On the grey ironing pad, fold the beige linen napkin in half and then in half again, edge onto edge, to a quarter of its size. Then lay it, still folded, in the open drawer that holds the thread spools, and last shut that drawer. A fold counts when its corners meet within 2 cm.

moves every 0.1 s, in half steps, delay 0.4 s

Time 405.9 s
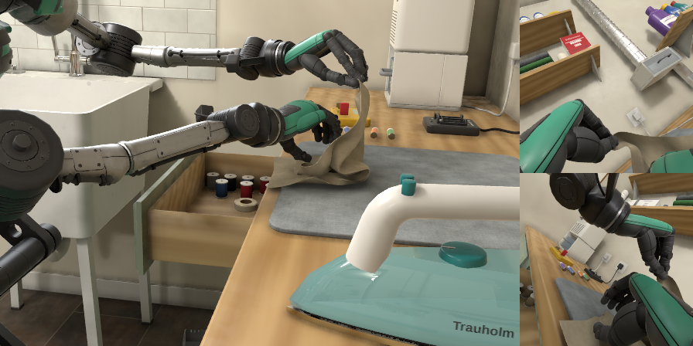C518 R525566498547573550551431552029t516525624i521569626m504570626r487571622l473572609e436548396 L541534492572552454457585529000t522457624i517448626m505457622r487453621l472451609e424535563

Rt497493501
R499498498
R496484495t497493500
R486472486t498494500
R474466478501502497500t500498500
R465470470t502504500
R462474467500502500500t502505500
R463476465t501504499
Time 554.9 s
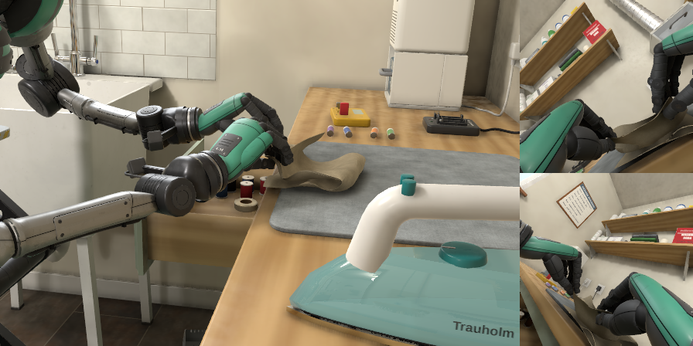C518 R506561467558547567532412535000t516538626i522552626m503550627r487547622l472549609e413559366 L511560494588547492453588505000t514459626i523450626m504453626r488453622l472451609e390555553

R542462486499498526500 L548458484503500520500e580472508
R542462486498498524500 L548458484501500521500e579472500
R541466489497498525500 L549462484502500523500
R543464488497498527500 L551460483502500523500
R546468485502500529500 L553462482505498524500
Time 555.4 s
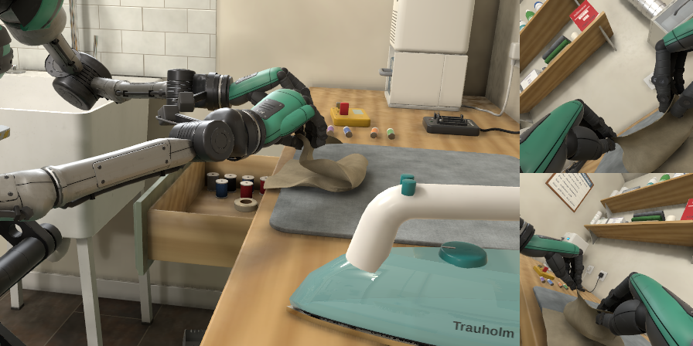C518 R517552463545561565549422539000t516539626i522552626m503550627r487547622l472549609e426545360 L523550491580560494440580506000t514459626i523450626m504452626r488453622l472451609e407551556

R549470484509504531500e548348520 L553464482507498525500
R551472483512506532500e540356545 L554468480510496526500
R551476483512506532500e530370563 L554470480511496528500
R552476478511508530500 L554472480511496528500
R548478480511508530500 L551474481510496526500
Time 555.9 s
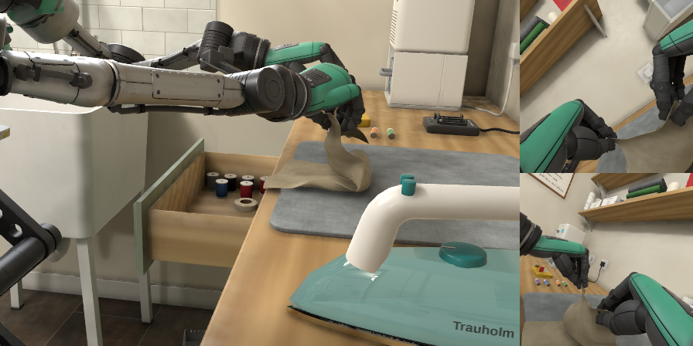C518 R528545460528570566566436540000t516539626i522552626m503550627r487547622l472549609e441516358 L536541487566575496425566507000t514459625i523450626m504452626r488453622l472451609e427545553

R541482485508506527500 L541478485508496522500
R533484490506504521500e507480542 L532482488506498517500
R518492496e505498519 L519490493504498509500
hold
hold
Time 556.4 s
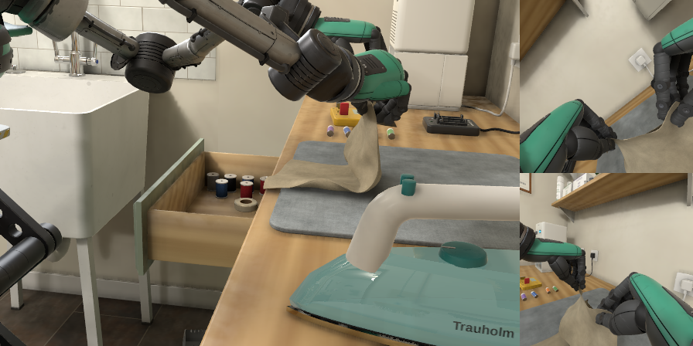C518 R539539455515568572582451530000t517539626i522552626m503550627r487547622l472549609e448487372 L548535483547588505412547509000t514459625i523450626m504452626r488453622l472451609e447538539

L498496501
hold
hold
hold
hold
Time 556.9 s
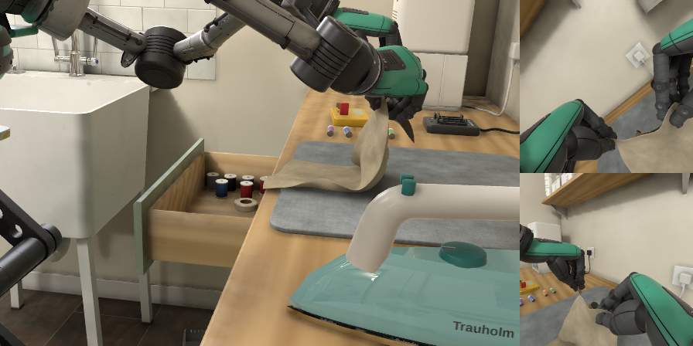C518 R544537454510568573587458527000t517539626i522553626m503550627r487547622l472549609e449484378 L552533482540591508408539508000t514459625i523450626m504452626r488453622l472451609e453535533

hold
hold
hold
hold
hold
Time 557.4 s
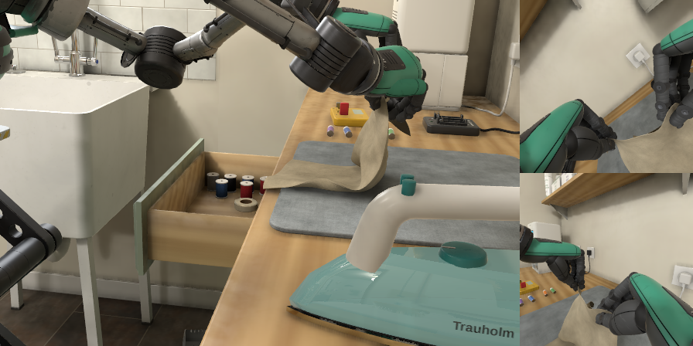C518 R544537454510568573587458527000t517539626i522553626m503550627r487547622l472549609e449484378 L552533482540591508408539508000t514459625i523450626m504452626r488453622l472451609e453535534

hold
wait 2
R515496494 L517496494
R528496489e509518518 L536496487
R517504494497498493500e504530494 L545498483501500497500
R494516500495498481500 L539502485499500492500
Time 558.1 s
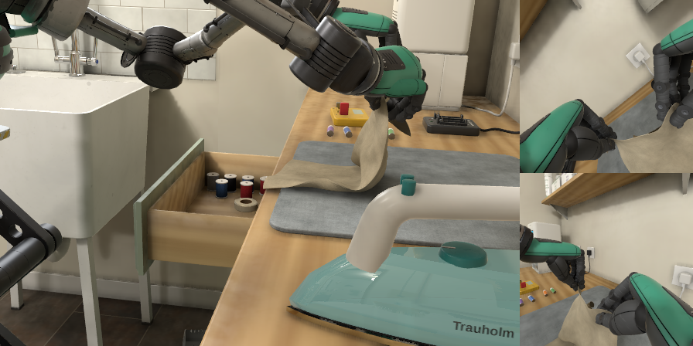C518 R543537454510568573587458527000t517539626i522553626m503550627r487547622l472549609e449484378 L552533482540591508408539508000t514459625i523450626m504452626r488453622l472451609e453535534

R474520505491496471500 L504512499497498482500
R461526510489496470500 L466524513496496472500
R456528512488494468500 L446532520496494465500
R456528514490494467500 L444534521494494466500
R459530511490494467500 L445536519494494466500
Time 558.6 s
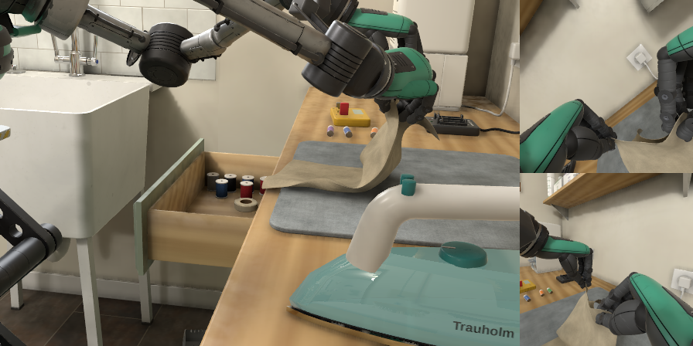C518 R546539453513568572584454529000t517539626i522553626m503551627r487547622l472549609e450489377 L560533479542591508409541508000t514459625i523450626m504452626r488453622l472451609e457533528

R461532510492494467500 L447536518496494467500e432540541
R461538510496496467500 L449538517496494467500e435534533
R461542510503498469500 L453542518497494469500
R462546508506498470500 L455548517497494469500
R463546510508498469500 L457548516497494469500
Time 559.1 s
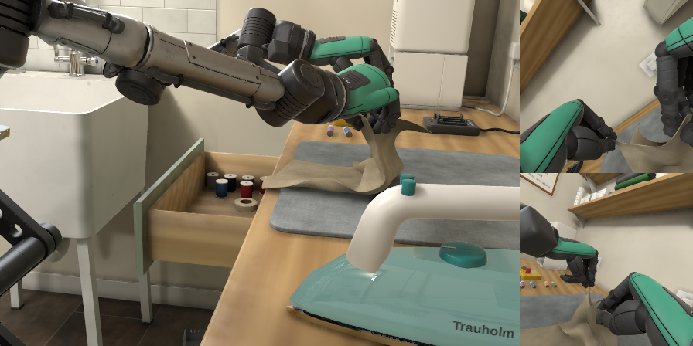C518 R537546456529569566566435538000t516539626i522553626m503551627r487547622l472549609e445507363 L549540483565576507424565503000t514459625i523450626m504452626r488453622l472451609e442545539

R463546510508498469500 L459550515498494471500
R464546511508498471500 L461550515498496473500e455520504
R464546511508498476500 L461548515498494477500e463514503
R466544511509498479500 L464544513499494481500
R472536511510498486500 L470538511501494485500
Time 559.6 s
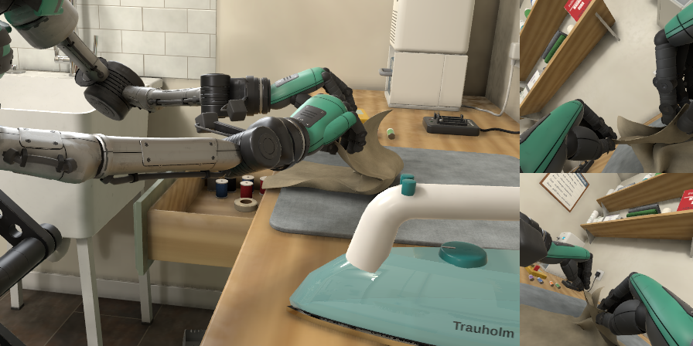C518 R528555459546557568545419538000t517539626i522553626m503550627r487547622l472549609e435533361 L538550487583555509445584498000t514459626i523450626m504453626r488453622l472451609e425554544

R478528508508498488500 L478530508500494489500
R487516505 L489516504500496496500
hold
R504516499
hold
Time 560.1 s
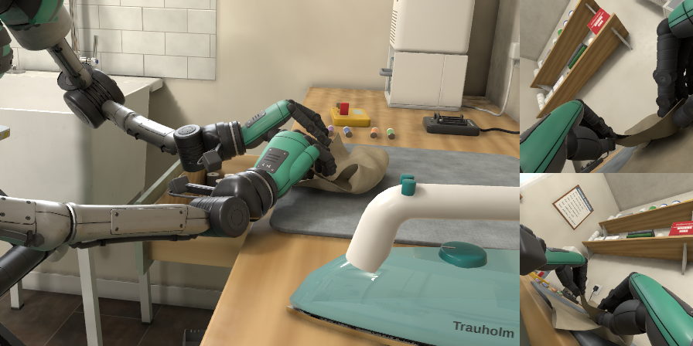C518 R520565461556541572526409531000t517539626i522553626m503550627r487547622l472549609e428547365 L529562490592537511463593496000t514459626i523450626m504453625r488453622l472451609e416558545

L506504500
hold
L509504501
hold
R512506498495502508500 L513494500500502504500
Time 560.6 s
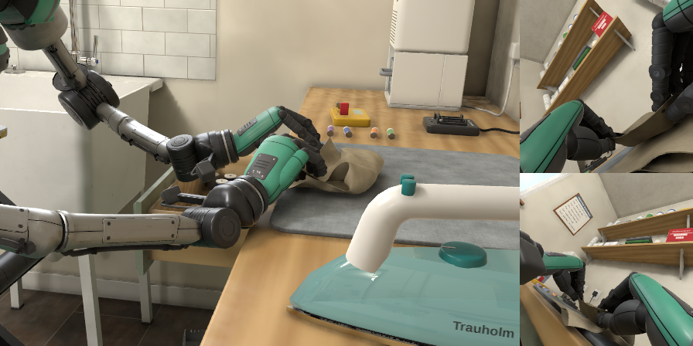C518 R517565462557537574523407529000t517539626i522553626m503550627r487547622l472549609e427548366 L526563490593535513465594495000t514459626i523450626m504453625r488453622l472451609e415559544

R522490496487504518500 L519476499499506515500
R530466495481504524500 L526456496498508524500
R526454495478502527500 L525442493498510529500
R525454493481502529500 L527440488499510526500e540474511
R532452488489502528500 L535444485501506525500e552474502
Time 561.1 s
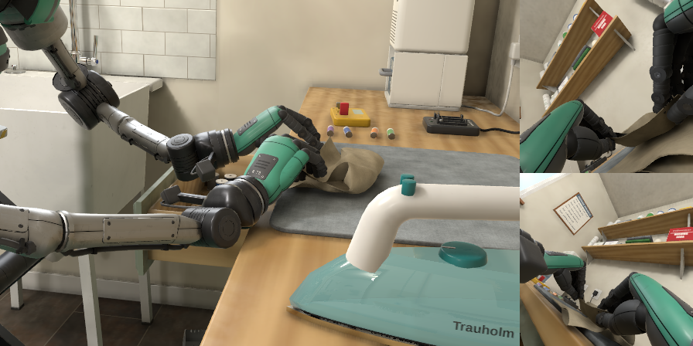C518 R517566462556537574523407530000t517539626i522553626m503550627r487547622l472549609e427548366 L526563490593535513465594495000t514459626i523450626m504453625r488453622l472451609e415559544

R540454487496500529500 L543448484503502525500
R546454487499500530500 L549450484505502524500
R547452489500500530500 L549452484505502524500
R545452489500498528500 L548452484503502525500
R544454486502500529500 L548454484503504525500
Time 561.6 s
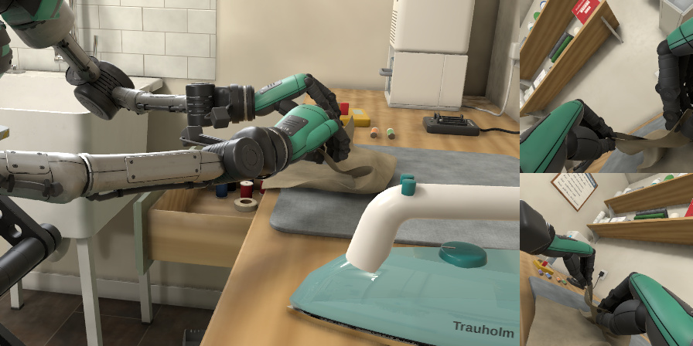C518 R524557461546561564545422543000t517539626i522553626m503551627r487547622l472549609e435534360 L534551488582556507444583498000t514459626i523450626m504453626r488453622l472451609e423554547

R545460483505504530500 L549456482504504526500
R543472484509508531500 L552458480504504526500
R542476486511510530500 L554460480504506526500
R540478487511510530500e511470547 L552462480505506526500
R538478488511508528500e511482547 L549462482505506526500
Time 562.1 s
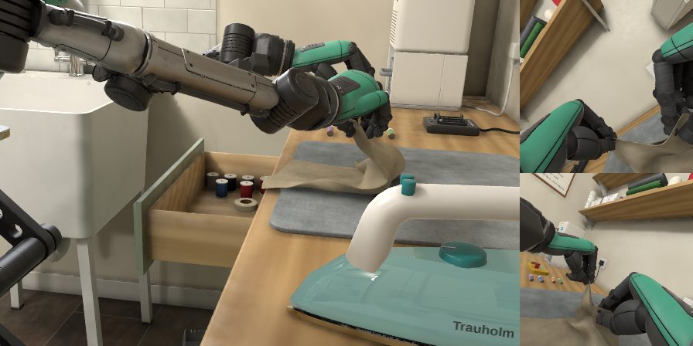C518 R536546457527571565564436542000t517539626i522553626m503551627r487547622l472549609e447502365 L546539484568573507427568501000t514459626i523450626m504452626r488453622l472451609e439547541

R534482487512508526500e509492541 L543464484504504522500
R526486490510508520500e508498531 L536472487503504518500
R517490494505506513500e505500519 L524480491502502512500
R507494497e501500508
R502498499501500502500 L503496501
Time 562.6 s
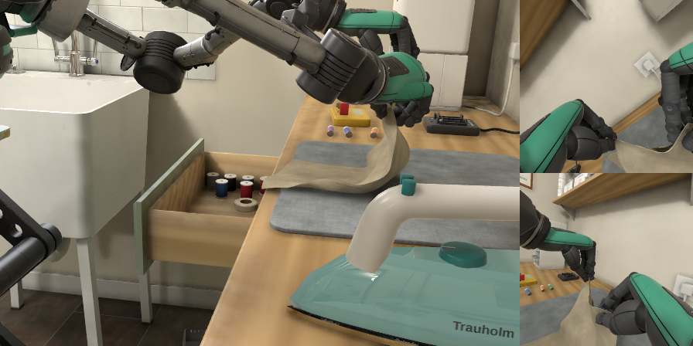C518 R546540454515570570580450533000t517539626i522553626m503551627r487547622l472549609e450490378 L558531479551586508414550506000t514459626i523450626m504452626r488453622l472451609e455535529

hold
hold
hold
hold
hold
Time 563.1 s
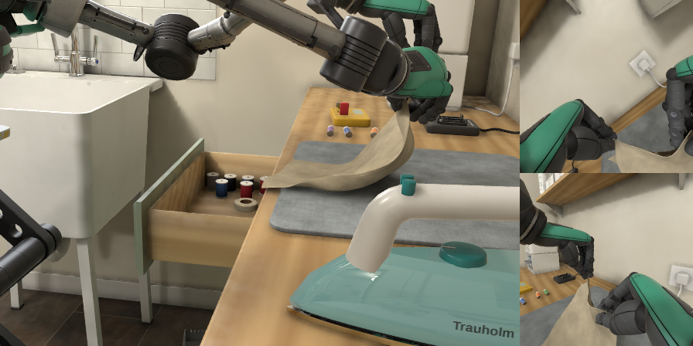C518 R551537452509568573588460527000t517539626i522553626m503551627r487547622l472549609e452490383 L564526477540591508409539509000t514459625i523450626m504452626r488453622l472451609e461528523

hold
hold
hold
R490508502494498489500 L489518504498498490500
R482516503490496478500 L478536508496496478500
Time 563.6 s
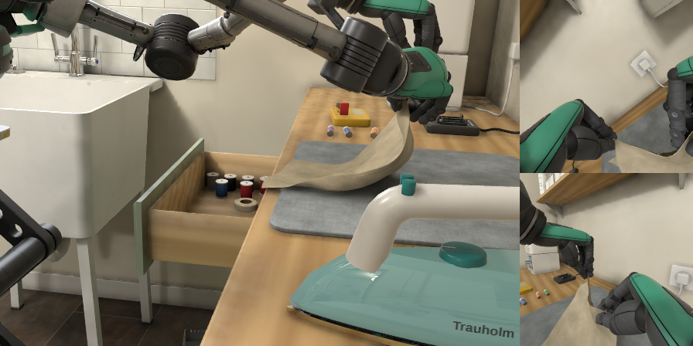C518 R551537452509567573588460527000t517539626i522553626m503551627r487547622l472549609e452490383 L564526477540591508409540509000t514459625i523450626m504452626r488453622l472451609e461529523

R474520504487494471500 L467550510494494468500
R471520502485492467500 L466550511494494466500
R471522502485490465500 L464556511494494466500e441558541
R474524504485492465500 L464556511494494466500e438554534
R472526506486494469500 L462554512494496468500e437550526
